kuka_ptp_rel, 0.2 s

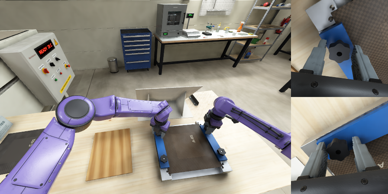R joints 61 74 111 100 -67 -102 -19, 482 -406 75, 0 0 -100, -97 26 0, 47. L joints 104 -7 61 75 92 77 17, 466 -101 76, 0 0 -100, -57 -82 0, 47. Torso joints 807. Base. Camera 134 -5 669, 74 -4 -67, -6 -100 0

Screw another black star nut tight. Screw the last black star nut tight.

R: PTP_REL {A1 -3.38, A2 -0.15, A3 3.93, A4 0.19, A5 -0.23, A6 -1.00, A7 -22.54}
L: PTP_REL {A1 -0.03, A2 0.01, A3 0.06, A4 0.05, A5 -0.01, A6 0.01, A7 23.56}
